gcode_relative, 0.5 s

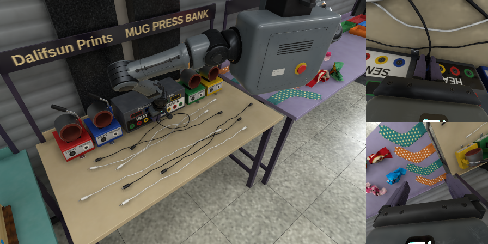R 541 -374 1342, 0 0 -100, 0 100 0, 94. L 332 434 851, 34 13 -93, -35 94 0, 13. Base. Camera -694 587 1730, 71 -22 -66, -30 -95 0

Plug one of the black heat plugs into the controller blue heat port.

T2 G91 G1 X7.5 Y2.6 Z-0.3 A0.0 B0.0 C0.0 S0.3
